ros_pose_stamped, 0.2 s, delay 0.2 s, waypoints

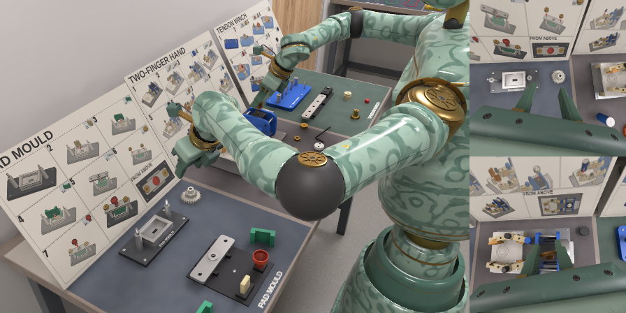R 563 -53 929, 49 9 -87, 19 -98 0, 29. L 529 356 959, 46 -12 -88, -27 -96 0, 44. Base. Camera 65 969 1539, 40 -71 -58, -87 -49 0
right_pose: {position: {x: 0.5628, y: -0.0525, z: 0.9290}, orientation: {x: -0.962, y: -0.094, z: -0.255, w: 0.024}}
right_gripper: {position: 0.0287}
left_pose: {position: {x: 0.5293, y: 0.3564, z: 0.9595}, orientation: {x: 0.961, y: -0.131, z: 0.242, w: 0.032}}
left_gripper: {position: 0.0437}
base: {forward: 0.0000, left: 0.0000, turn_left: 0.000}

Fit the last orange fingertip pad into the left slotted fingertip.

right_pose: {position: {x: 0.5518, y: -0.0008, z: 0.9284}, orientation: {x: -0.966, y: -0.044, z: -0.256, w: 0.011}}
right_gripper: {position: 0.0000}
left_pose: {position: {x: 0.5292, y: 0.3568, z: 0.9596}, orientation: {x: 0.961, y: -0.131, z: 0.243, w: 0.032}}
base: {forward: 0.0000, left: 0.0004, turn_left: 0.000}
